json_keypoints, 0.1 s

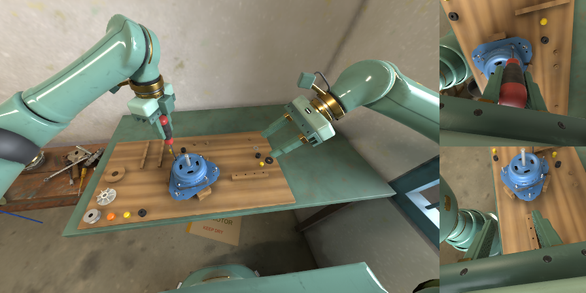R 401 -167 247, -1 71 -71, 100 1 0, 58. L 491 114 235, 1 1 -100, 91 -42 0, 29. Base. Camera 160 -9 526, 65 -7 -75, -11 -99 0
{"right": {"points": [401.8, -252.4, 332.1, 361.5, -167.8, 247.6, 439.7, -167.0, 247.3]}, "left": {"points": [490.0, 113.5, 354.8, 513.0, 104.1, 234.8, 468.4, 124.7, 234.7]}, "base": [0.0, 0.0, 0.000]}

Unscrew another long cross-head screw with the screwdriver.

{"right": {"points": [402.5, -252.3, 331.7, 362.2, -167.7, 247.2, 440.4, -167.0, 246.8]}, "left": {"points": [490.8, 114.6, 352.9, 501.2, 112.8, 232.9, 481.5, 117.1, 232.8]}, "base": [-0.1, 0.0, 0.000]}
